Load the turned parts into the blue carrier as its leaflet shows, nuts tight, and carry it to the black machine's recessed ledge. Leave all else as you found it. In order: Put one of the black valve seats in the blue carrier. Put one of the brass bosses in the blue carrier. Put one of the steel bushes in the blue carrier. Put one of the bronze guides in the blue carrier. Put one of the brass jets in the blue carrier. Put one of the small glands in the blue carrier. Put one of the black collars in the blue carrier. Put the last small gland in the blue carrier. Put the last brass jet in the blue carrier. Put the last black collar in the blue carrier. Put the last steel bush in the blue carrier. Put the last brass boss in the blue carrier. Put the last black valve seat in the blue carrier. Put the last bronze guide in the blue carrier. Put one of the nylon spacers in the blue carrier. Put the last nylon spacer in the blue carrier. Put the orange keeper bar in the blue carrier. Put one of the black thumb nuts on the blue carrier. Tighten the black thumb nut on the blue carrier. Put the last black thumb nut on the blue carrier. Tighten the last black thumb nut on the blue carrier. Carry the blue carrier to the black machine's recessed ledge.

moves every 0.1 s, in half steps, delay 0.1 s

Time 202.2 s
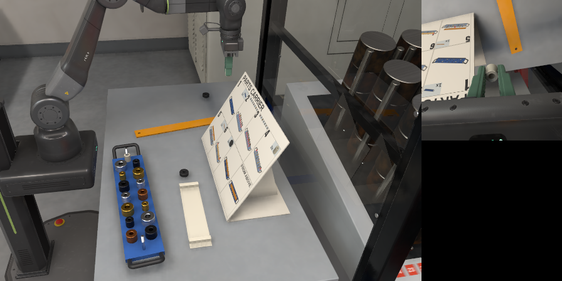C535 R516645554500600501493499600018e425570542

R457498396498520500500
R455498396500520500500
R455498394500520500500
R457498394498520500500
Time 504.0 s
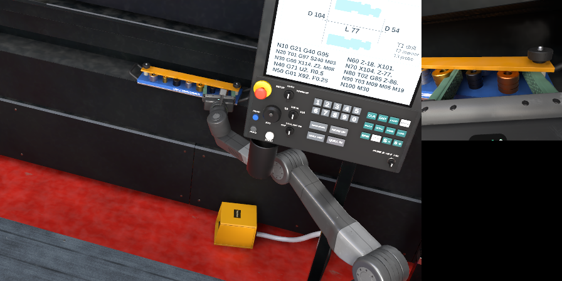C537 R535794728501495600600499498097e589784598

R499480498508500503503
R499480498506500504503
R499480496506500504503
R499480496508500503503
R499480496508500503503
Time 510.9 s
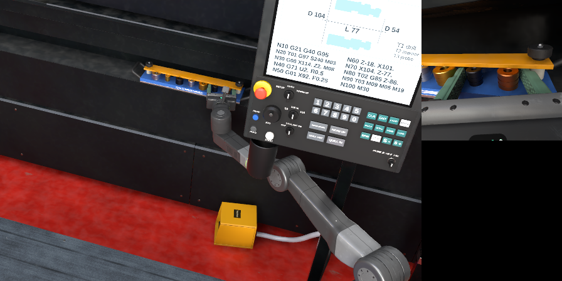C537 R538795730502500600600500498085e589792597

B451484527
B449482528
B452484526
B460487522
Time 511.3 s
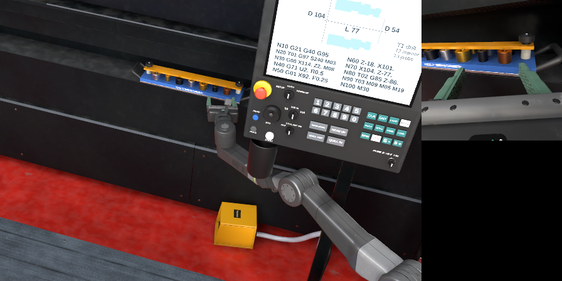C537 R537796710495500600600500505085e598792579

B473491515
B489496506
hold
R500500500
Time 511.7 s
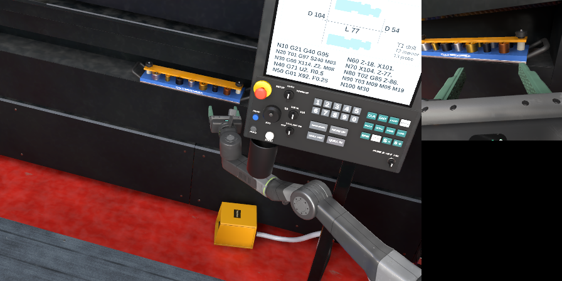C537 R538796693490500599599500510085e605793569

hold
hold
hold
hold
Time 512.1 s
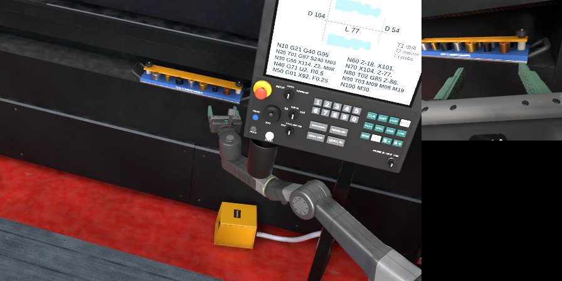C537 R538796694490500599599500510085e605793569

hold
hold
hold
hold
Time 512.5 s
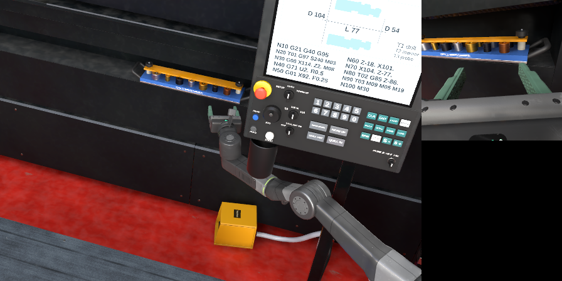C537 R538796694490500599599500510085e605793569

hold
hold
hold
hold
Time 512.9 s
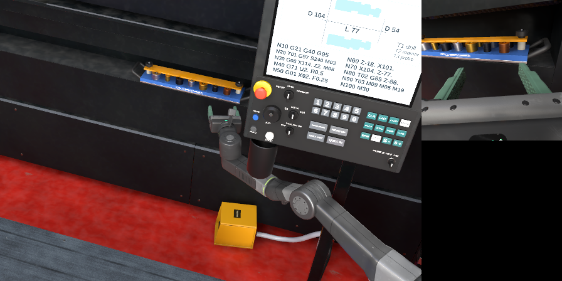C537 R538796694490500599599500510085e605793569

done
